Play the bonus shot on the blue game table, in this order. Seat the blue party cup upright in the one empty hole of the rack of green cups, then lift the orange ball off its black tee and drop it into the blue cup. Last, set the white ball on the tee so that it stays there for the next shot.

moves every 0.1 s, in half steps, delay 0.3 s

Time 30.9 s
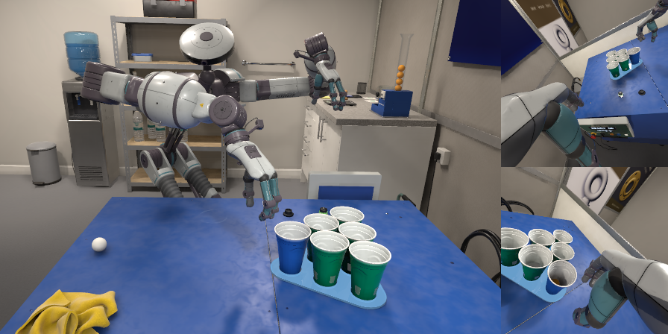C519 R498600454501600500553499415060t521518653i530598654m506598654e379534524 L574558608500600500452500588119t521514652i530370654m506370654e590554731

R390514511502508502500
R392516511502510502500
R392516513502510502500
R392516513502510500500
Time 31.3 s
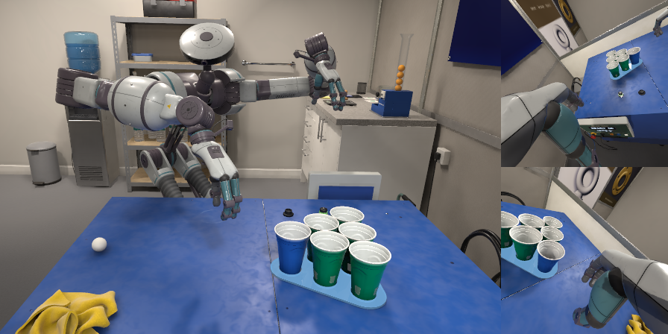C519 R475602457500600500548500412060t521518653i530598654m506598654e358539528 L574558608500600500452500588119t521514652i530370654m506370654e590554731

R390516513502510500500
R390518513500510502500
R392518513500510502500
R392516511502510502500
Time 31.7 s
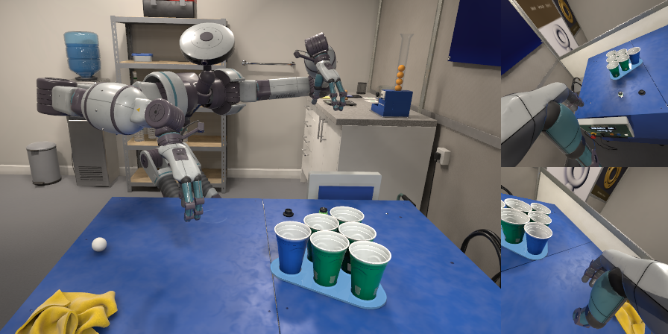C519 R452606460501600500541499409060t521518653i530598654m506598654e338549536 L574558608500600500452500588119t521514652i530370654m506370654e590554731

R390516511502510502500
R392516513502508502500
R392516513500508502500e438568558
R392522513500508502500e442564562
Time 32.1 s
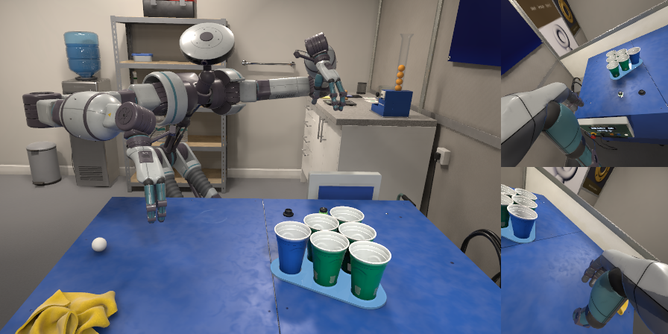C519 R430609463501600500534499406060t521518653i530598654m506598654e321562547 L574558608500600500452500588119t521514652i530370654m506370654e590554731

R392528513502506502500
R402536511502504502500
R416550509
R438552506
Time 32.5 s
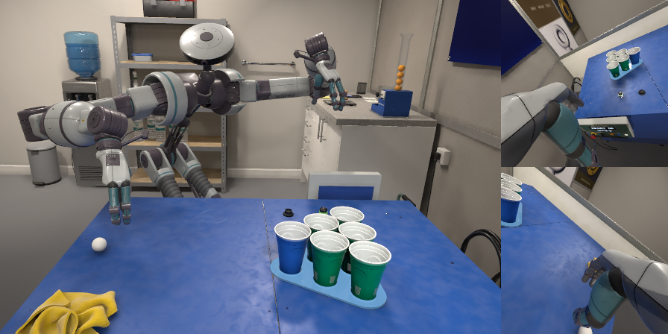C519 R407613466501600500529499404060t521518653i530598654m506598654e308577560 L574558608500600500452500588119t521514652i530370654m506370654e590554731

R460546505
R480530503
hold
hold
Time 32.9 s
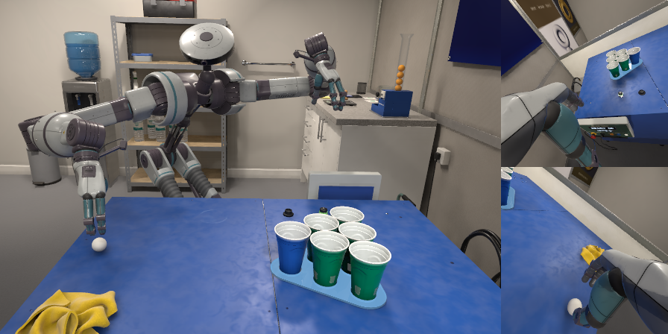C519 R394622467500600500529500404060t521518653i530598654m506598654e303585569 L574558608500600500452500588119t521514652i530370654m506370654e590554731

hold
R500500500
R500504500
R500516500e498498502
R502532500e496498504
